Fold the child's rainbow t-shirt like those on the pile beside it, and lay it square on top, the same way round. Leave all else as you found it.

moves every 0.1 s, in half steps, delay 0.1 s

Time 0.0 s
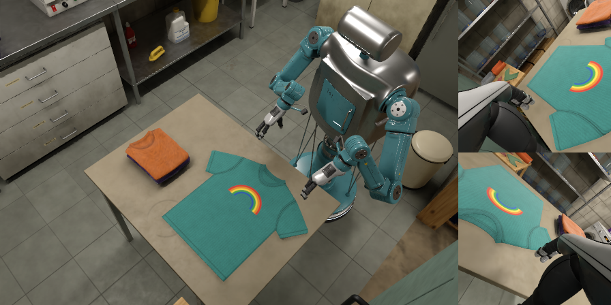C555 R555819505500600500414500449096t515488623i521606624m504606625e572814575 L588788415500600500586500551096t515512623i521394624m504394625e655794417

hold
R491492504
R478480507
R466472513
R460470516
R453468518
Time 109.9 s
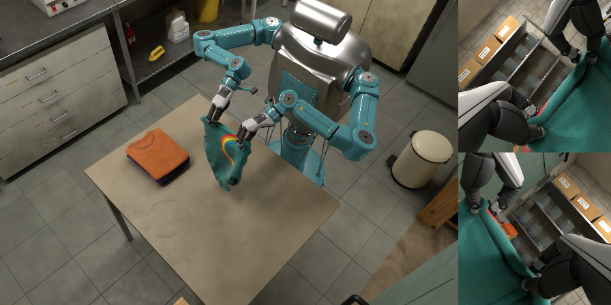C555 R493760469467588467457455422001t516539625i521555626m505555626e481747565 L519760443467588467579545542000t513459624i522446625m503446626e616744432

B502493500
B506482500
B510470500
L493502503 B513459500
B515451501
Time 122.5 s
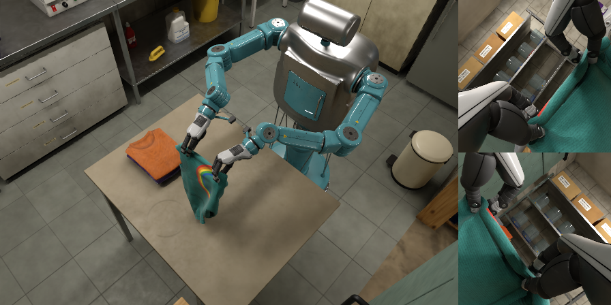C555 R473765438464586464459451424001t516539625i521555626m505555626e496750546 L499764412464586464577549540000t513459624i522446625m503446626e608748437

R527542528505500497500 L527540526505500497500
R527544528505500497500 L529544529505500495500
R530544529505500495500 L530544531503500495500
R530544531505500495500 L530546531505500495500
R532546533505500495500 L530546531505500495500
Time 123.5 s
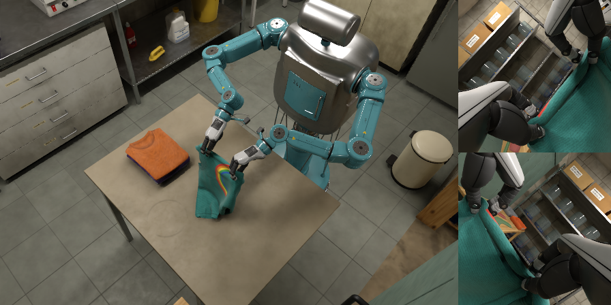C555 R489789455471591471455460420001t516539625i521555626m505555626e491763559 L515789429471591471581540543000t513459624i522446625m503446626e621761433

R535550538507500495500 L537550535506500493500
R535548538507500495500 L537548537506500493500
R533546536507500495500 L537546539506500493500e519518498
R534546534505500495500e499516516 L537546539506500493500e516516499
R534546534506500493500 L535546536505500495500e516518501
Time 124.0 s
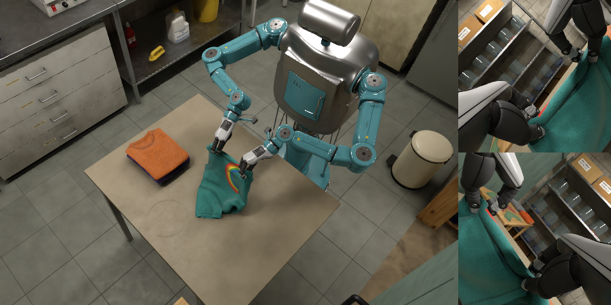C555 R499802465475594475454466418001t516539625i521555626m505555626e491770564 L525802439475594475583534545000t513459624i522446625m503446626e626767433

R535544536506500493500 L536546534505500495500
R535544536507500495500 L536544534506500493500
R536544534507500495500 L534542534506500493500
R534544534507500495500 L534542534506500493500
R534540532506500493500 L534540532505500495500
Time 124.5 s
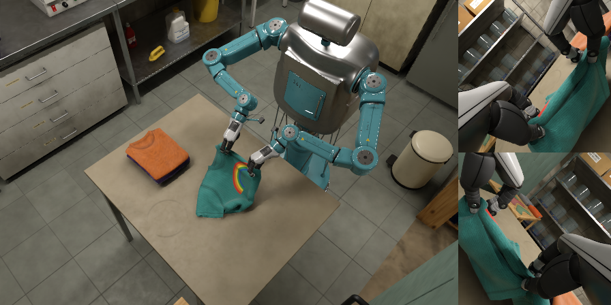C555 R508813474479596480452472417001t516538625i521555626m505555626e492776568 L535813448480596480584527547000t513459624i522446625m503446626e630773434

R532538532506500493500 L532536530505500495500
R530536531505500495500 L530534531505500495500
R528534531505500495500 L529534529505500495500e507512504
R527532528505500495500 L529534529506500493500
R525530526505500495500e503510507 L525530526505500495500
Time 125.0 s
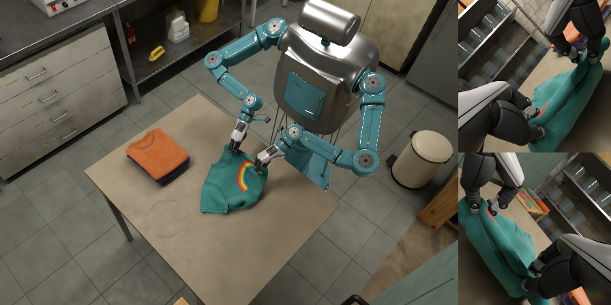C555 R517823482484598484451479416001t516538625i521555626m505555625e494781571 L543823456484597484585521548000t513459624i522446625m503446626e633777435

R525526526505500495500 L525528524505500495500
R524524524505500497500 L524524522505500495500
R522522523505500497500 L524520524505500495500
R520520523505498497500 L522520521
R518518522505500495500 L520518519503500497500
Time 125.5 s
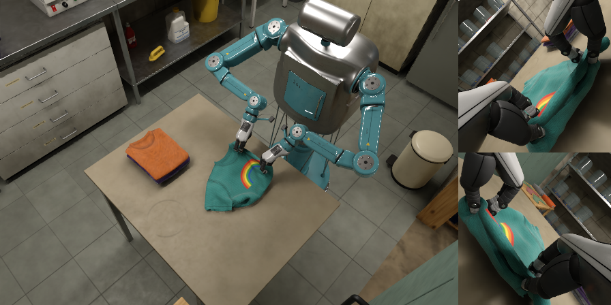C555 R523830489488599488450484415001t516538625i521555626m505555625e495784573 L550830463488599489586516549000t513459624i522446625m503446626e636781436

R516516520505500495500 L519516518503500495500
R517512518 L517514518503500495500
R517510516503500497500 L515510516503500497500
R515510514503500497500 L515508514503500497500
R514508513 L514508513503500497500e502498498
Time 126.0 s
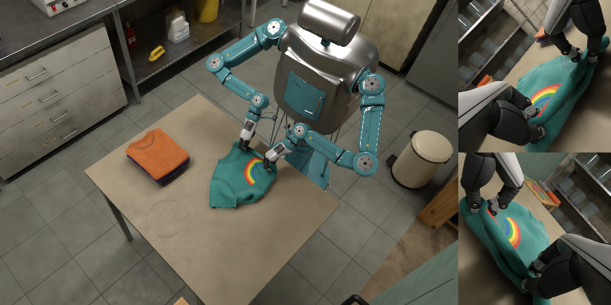C555 R528833494491599491450488414001t516538625i521555626m505555625e496787575 L554833467492599491586512549000t513459624i522446625m503446626e637783437

R512508513502500498500 L512508511502500498500
R510506512504500499500 L510506510502500498500
R508506508 L510508508
R505502505502500498500 L507504506502500498500
hold
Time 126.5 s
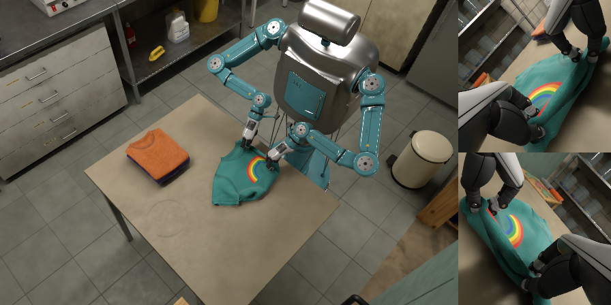C555 R531835496492600493450491414001t516538625i521555626m505554625e497788575 L557835470493600493587509549000t513459624i522446625m503446626e637784437

hold
hold
R500500500500500498500e497492497 L502500502500500498500t506469485
R502500502503500497500t501522490i499485493m500496497 L503498505503500497500t505479491i498510495m502505497
R505498507505498495500t499500498i500506500m500510500 L505496505505498495500t503503498i499493499m501491499
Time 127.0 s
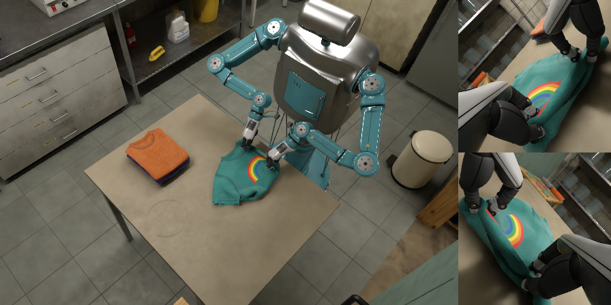C555 R531835497494600495449492414001t516538625i521555626m505555625e496787575 L558835471495600494587508549000t513459624i522446625m503446626e637783437

R505496507507498495500t499482500i500517500m500514500 L505496505506498493500t502521500i499483500m501479500
R507494508507500495500t499477500i500520499m500520500 L505496507506500491500t502525500i500480500
R507494506508500493500t499478500i500518498 L507496508508500492500t501522501i500482501m501485500
R507494506508498493500t500491499i500508499 L507496508508498493500t500509500i500491501m500495500
R507496506507498495500t500498500 L507496508506498493500t500502500i500498500
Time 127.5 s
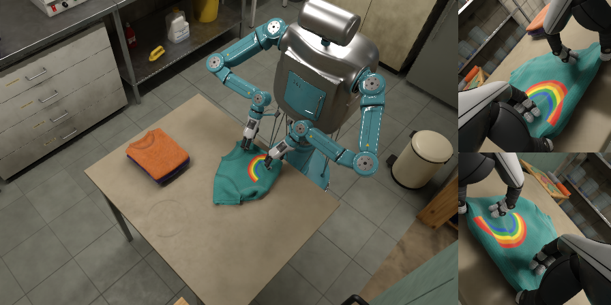C555 R533834499499600501450501413045t515516624i521577625m504576625e495785574 L560834473501600500586499551045t515484624i521423625m504423625e636782437

R507496506505500495500 L505496507505500495500i500501500
R505498503505500495500 L503498505503500495500
hold
R502500500
hold
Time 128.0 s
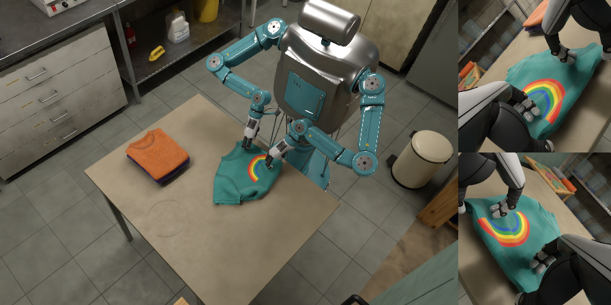C555 R534833500502600504450505413045t515517624i521577625m504577625e495785574 L560834474505600502586494551045t515483624i521424625m504424625e635782437

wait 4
R498500502
hold
hold
hold
R500486502500498500500t500506500i500496500m500496500 L502486500502502500500t500495500i500505500m500505500
R501470504500494500500 L504472501502506500500
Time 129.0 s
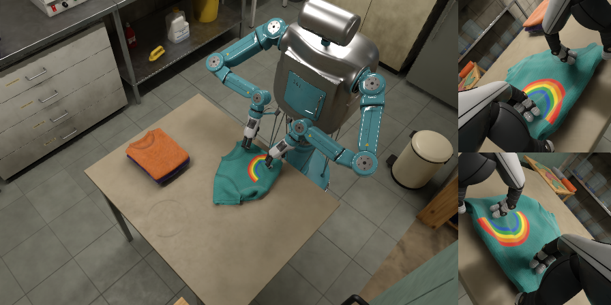C555 R534833500502600505451505413044t515517624i521577625m504577625e495785574 L561833474505600503586494551044t515483624i521424625m504424625e635782437

R499458506500492500500t500506500i500495500m500496500 L506462499500508500500i500505500m500505500
R494452509502492500500i500496500m500496500 L509458498500508498500t500496500i500503500m500503500
R489448512502492498500t500504499i500498500m500499500 L509452496500508498500e503466484
R487446514502490498500t501512497i500493498m500497499 L510448492500510498500t501489498i500507499m500504499
R482444517502490498500t500501500i501500500m500501500e477456520 L511444488500510498500t500499500i500501500m500501500
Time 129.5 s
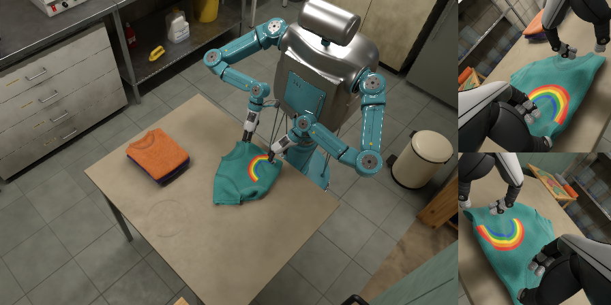C555 R533821502502600505457506410031t516525624i521570625m504571625e491778576 L562822473506600503589494544031t515476624i521430625m504430625e637774433

R476444517502490500500t500505499i500496500m500498500 L509444486500510498500t500494499i500505499m500503499
R469446520502490500500t499494501i500502501m500500501 L511446480500512498500t499504501i500497500m500499500
R462450523502488498500m500499501 L512448474502512498500
R461454520502488498500 L512450472502510498500i500497501
R461460518500490498500t500498501 L510454472500510500500
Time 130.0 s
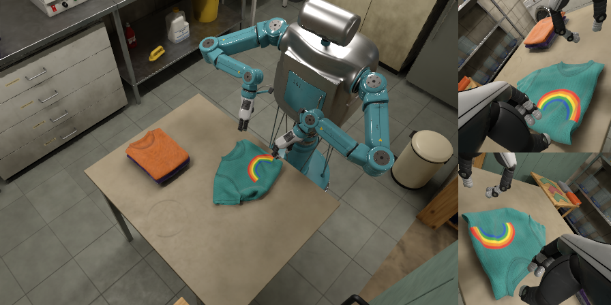C555 R525807508502600507466507406029t515526624i521569625m504570625e486767586 L565808468507600503593492535028t515475624i521431625m504431625e643765430

R463466519500492498500 L508460473500510500500
R464468517502492500500 L508464473500508498500
R468474516502492500500 L507470475500508498500
R473480512502494500500 L507476477
R482488508 L503488486500502500500
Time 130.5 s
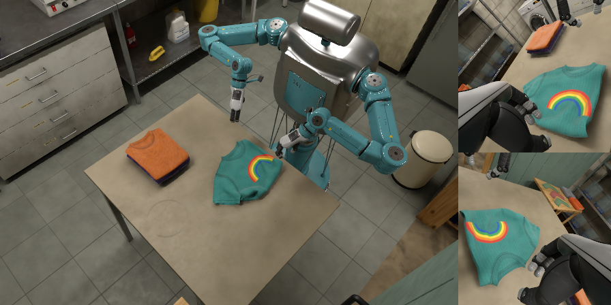C555 R516798512502600508474508404030t515524625i521569625m504570626e485760595 L568798461508600503596491527030t515476624i521431626m504431625e650759429

L501496494
hold
L500500500
hold
hold
R493500505498500500500t500497500i500503500m500502500 L489502512500508500500t500497500i500504500m500502500
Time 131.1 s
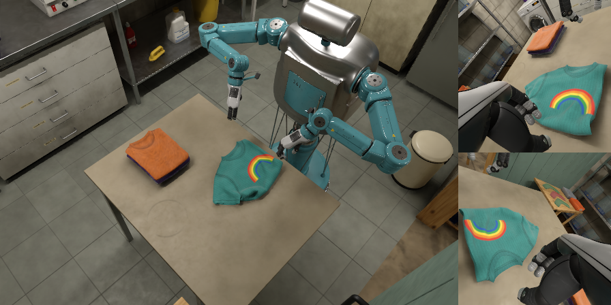C555 R514797513502600509474509404030t515524625i521569625m504570626e485760596 L568797460508600503596492527030t515476624i521431626m504431625e650758429

R483500511m500503500 L478504524502516500500t500496499i500503499m501500500
R476500515 L470506532502520500500t501488497i500508498m500503499e466500499
R476500517498502500500 L468506536500522502500t500499500i500501500m500500501
R473498519 L463508539500526502500t501494499i500504499m500502500
R471498522498502502500 L458512542502528502500t501489497i500508498m500504499
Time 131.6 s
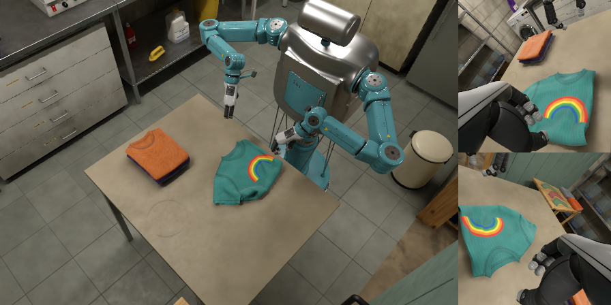C555 R509797516502600507474507404035t515522625i521572625m504573626e487759604 L561798467508600502599492511019t515469623i521436625m504433625e641759429

R468498524 L457516546502530502500t500502501i500499501m500501500
R468498524498502502500 L456518550501532504500t499507502i500495502m500500501
R466498523498504500500 L454518553501534504500m500499501
R464500523498504500500 L454518553501534504500
R464500523498502502500 L454524553502534502500t500501500
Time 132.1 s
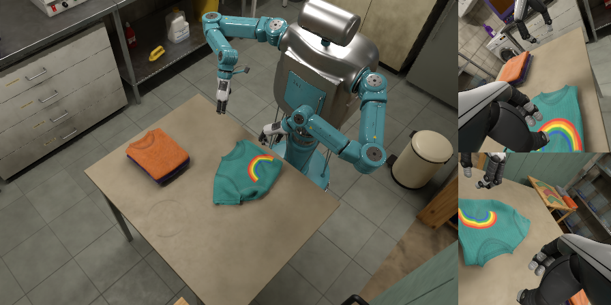C555 R501797522502600505472505404036t515522625i521572625m504573626e489756614 L550803480506600501598494482022t515471624i521435626m504434625e627764432

R464500525498502502500 L454528551502534502500
R464498525498502502500 L454532549501534504500
R464498525498504502500 L457536548501534504500e452514524
R466500523 L461538547501534504500
R468502524498502500500 L464538543499532504500
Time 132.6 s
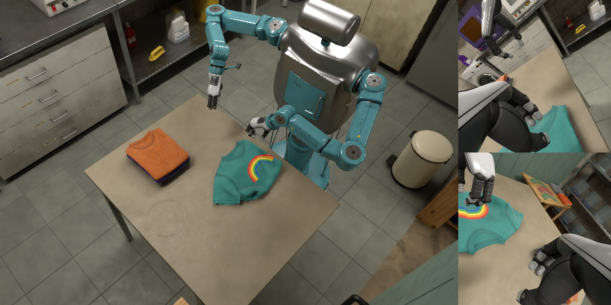C555 R491797529500600503469503405036t515522625i521572625m504573626e493753623 L538811494504600500588497452022t515471624i521435626m504434625e613768438

R470500524496502499500 L467542540500530502500
R471500522 L472544537502528502500
R473500519498502502500 L477544532502526502500
R474498515 L480542526502524502500
R478498516498502500500 L481538520502522502500
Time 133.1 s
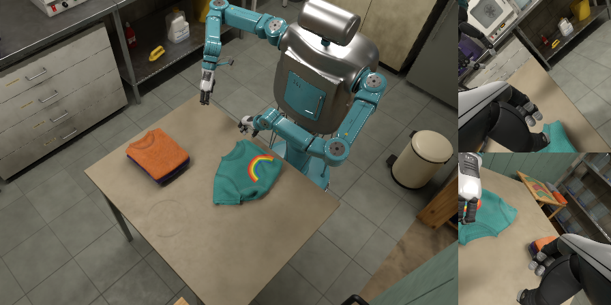C555 R484797534500600501468501405036t515522625i521572625m504573626e497751629 L530822503502600500572499431022t515471624i521435626m504434625e604774446

R481500512 L484532515500518502500
R490500508500502500500 L492520510500510502500
hold
R500500500
hold
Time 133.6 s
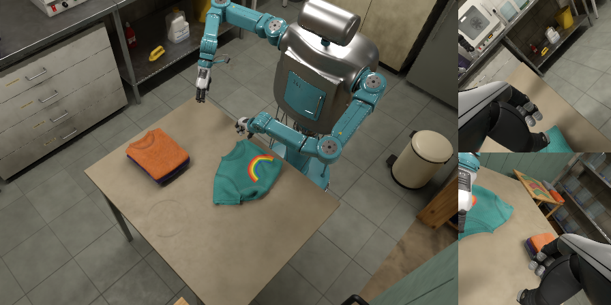C555 R481796536500600500466500406036t515522625i521572625m504573626e498750631 L527828506501600500565500424022t515471624i521435626m504434625e602777449

hold
L500506498
L500514498
L500522498
L498524498
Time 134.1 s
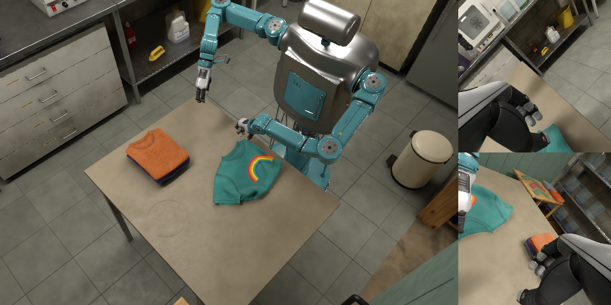C555 R481797536500600500466500406036t515522625i521572625m504573626e498750631 L528830506501600500565500424022t515471624i521435626m504434625e602778449

L498526498
L498526498
L500524498
L500520498
L500512498
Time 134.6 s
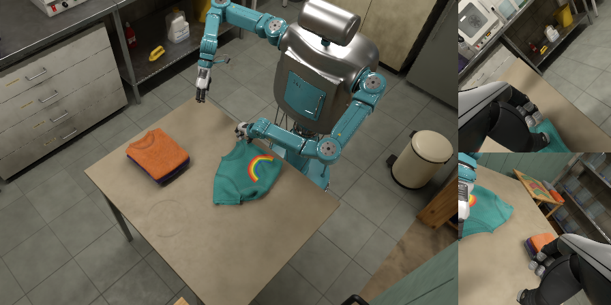C555 R481797536500600500467500406036t515522625i521572625m504573626e498750631 L527837505501600500565500424022t515471624i521435626m504434625e603781451

hold
hold
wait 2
L498504500
L498508500
L500508500
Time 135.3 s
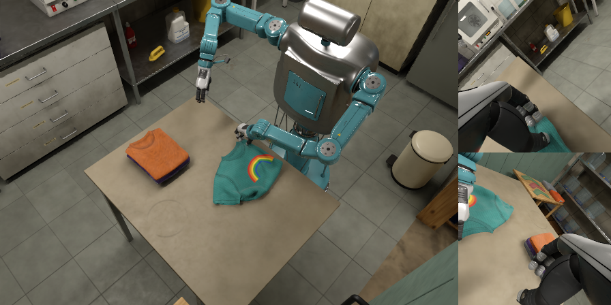C555 R481797536500600500466500406036t515522625i521572625m504573626e498750631 L527838505500600500565500424022t515471624i521435626m504434625e603782451

L502508500
L502510500
L500510500
hold
hold
hold
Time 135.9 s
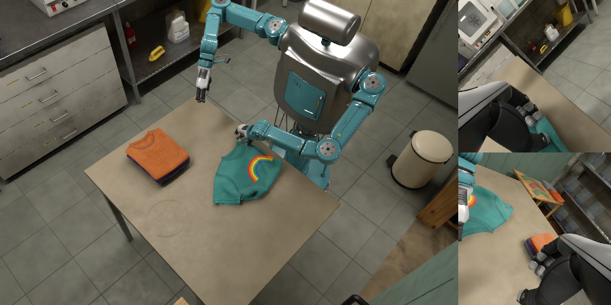C555 R481797536500600500466500406036t515522625i521572625m504573626e498750631 L527839505500600500565499424023t515472624i521435626m504434625e603782451

hold
Lt501500501
L502506498
hold
hold
L500508500
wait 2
Lt501500500
Lt500496500i500504500m500503500
Lt500493500i500507500m500505500
Lm500505500
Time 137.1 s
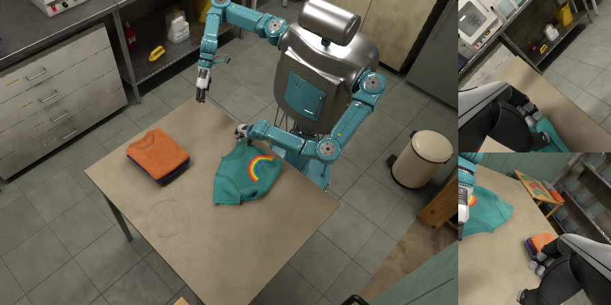C555 R481796536500600500466500406036t515522625i521572625m504573626e498750631 L527838505500600500565499424018t515470625i521438626m504437625e603782451

Lt500498499i500507499m500505500
L502508500i500507499m500505500
Li500506500m500505500
Li500505500m500506500
Li500506500m500506500
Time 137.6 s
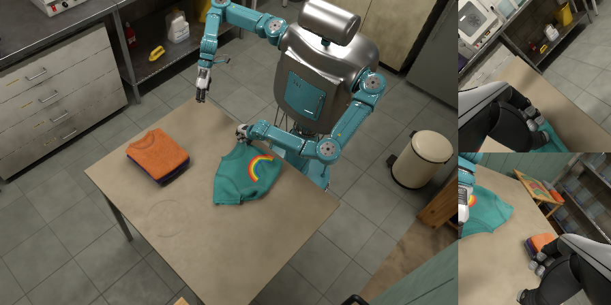C555 R481797536500600500466500406036t515522625i521572625m504573626e498750631 L527839505500600500565500424009t515469624i521446626m504444626e603782451

Li500507498m500506499
Lm500506499
Lm500506499
Lt501492499i499503499m500502499
L502510498t502480494i498511496m501505497
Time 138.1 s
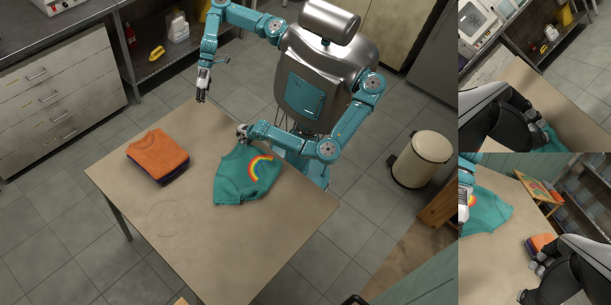C555 R481797536500600500466500406036t515522625i521572625m504573626e498750631 L527839505500600500565500424003t515469624i521451625m504451626e603782451

Lt504470488i498518491m501509494
Lt504470487i498520490m501510495
L500506500
Li498521489
Lt504473488i497521489m499504498
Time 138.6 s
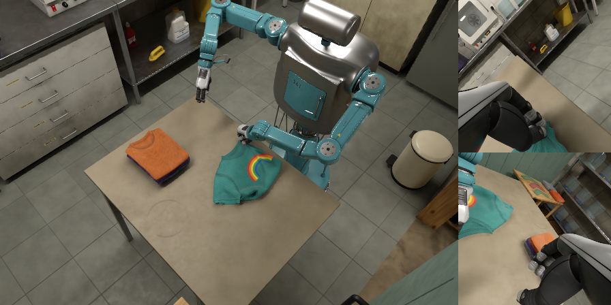C555 R481797536500600500466500406036t515522625i521572625m504573626e498750631 L527839505500600500565500424000t515462623i521452625m506457622e603782451

hold
hold
Lt504475488m501505498
hold
L500498500
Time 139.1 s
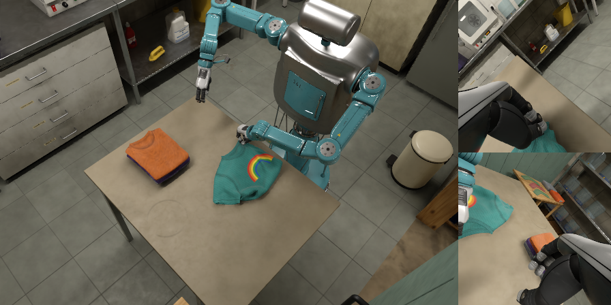C555 R481796536500600500466500406036t515522625i521572625m504573626e498750631 L527839505500600500565500424000t514457622i521455624m504457623e603782451

L500492500m501507497
L502484500i497518490
L504476499
L504468499t505477489
L505464497
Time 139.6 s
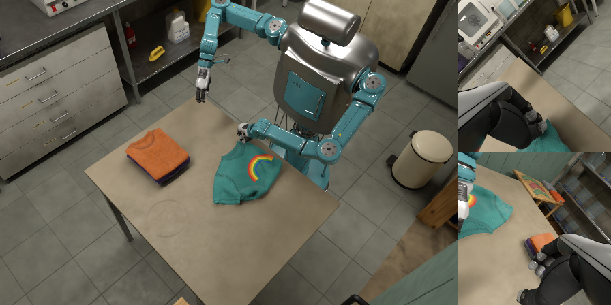C555 R481797536500600500467500406036t515522625i521572625m504573626e498750631 L528834505500600500565500424000t514457622i521455624m505457624e603780450

L508464493500498500500
L498512502500500500500
Lt504482492i498511494m500501497
hold
L500498500t505477488i497516491m500503496
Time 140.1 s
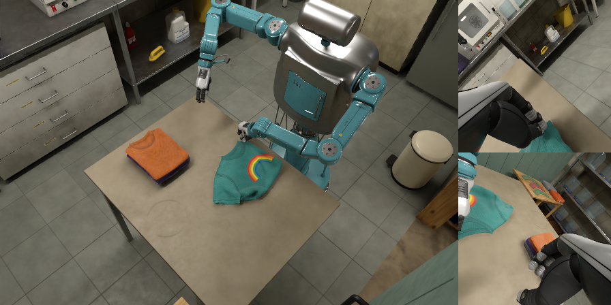C555 R481797536500600500466500406036t515522625i521572625m504573626e498750631 L528834505500600500565500424000t514455622i522453624m504455623e603780450

Lt505478489i497516491m501505497
L500498498500498500500t505481491i497514492m501504498
L502496498500494500500t503496497i499501498m500496500
L505494497500492500500t502516503i500484502m499481503
L505496497500492500500t501526504i500478501m499475504
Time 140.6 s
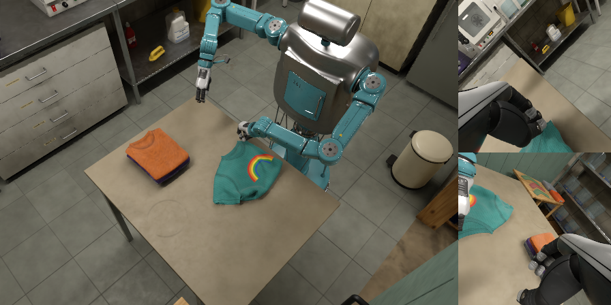C555 R481797536500600500466500406036t515522625i521572625m504573626e498750631 L528833505500600500567500426000t514454621i522449624m503449623e604780449

L503500497500492500500i500484501m500480502
L503504497500492500500t500514501i499487500m501490500
L502508498
L502512500500498500500
L500516500i500499500
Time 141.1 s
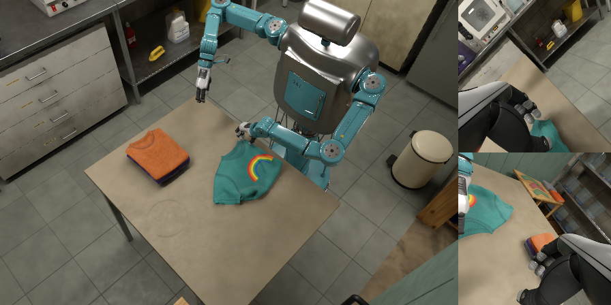C555 R481797536500600500466500406036t515522625i521572625m504573626e498750631 L529834504500600500571500430036t515479624i521428625m504428626e606781448

L500516500
L502512502
hold
L500502500
hold
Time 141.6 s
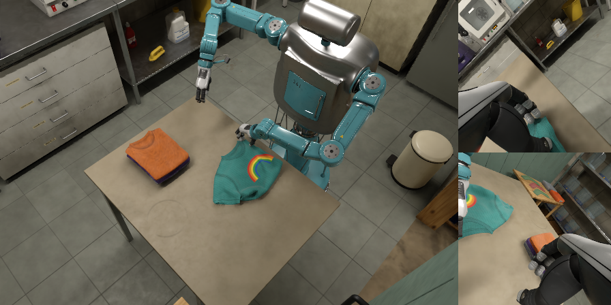C555 R481797536500600500466500406036t515522625i521572625m504573626e498750631 L529837504500600500571500430036t515479624i521428625m504428626e606782449

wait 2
L500502500
L500506500
L500508500
L500508500
L500508500
L500508500
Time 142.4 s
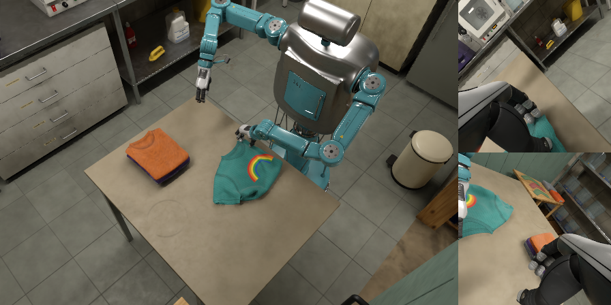C555 R481797536500600500466500406036t515522625i521572625m504573626e498750631 L529838504500600500571500430036t515479624i521428625m504428626e606783449

L500508500t501500500
L502508500
Lt501499500
Lt502499500
L500508500
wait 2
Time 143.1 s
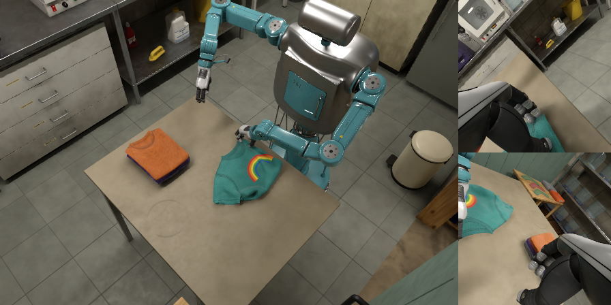C555 R481797536500600500467500406036t515522625i521572625m504573626e498750631 L529839504500600500571499430037t514479624i521428625m504428626e606783450

Lt502498501
hold
Lt503498501
Lt503498500
hold
L502508500
Lt501493500i500505500m500505500
hold
Li500505500m500506500
Lt501499500i500505500m500506500
Lt501500499i500505500m500506500
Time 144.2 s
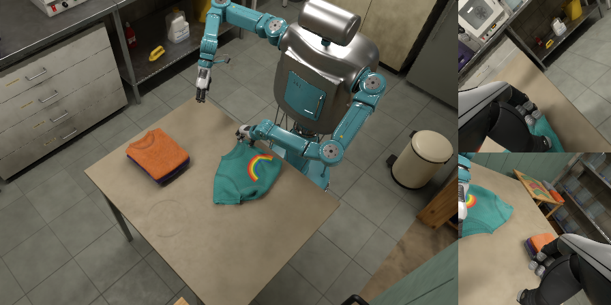C555 R481796536500600500467500406036t515522625i521572625m504573626e498750631 L529839504500600499571499430028t514477625i521433625m504434626e606783450

L500506500i500506500m500506500
Li500506500m500506500
L502506498i500506500m500506500
Li500506500m500506499
L502508498i500506499m500507499
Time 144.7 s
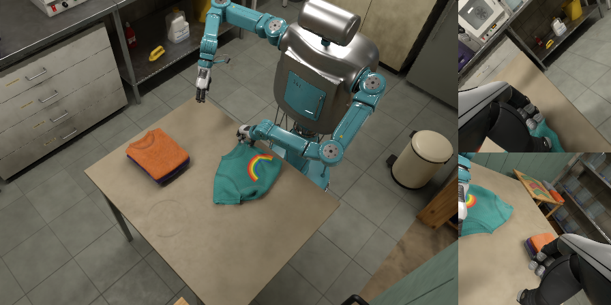C555 R481797536500600500466500406036t515522625i521572625m504573626e498750631 L529839504500600500571500430021t514478624i521441626m504442626e606783450

Li500507499m500507499
Li500506499
Li500505500m500506499
Li500505499m500506499
Li500505499
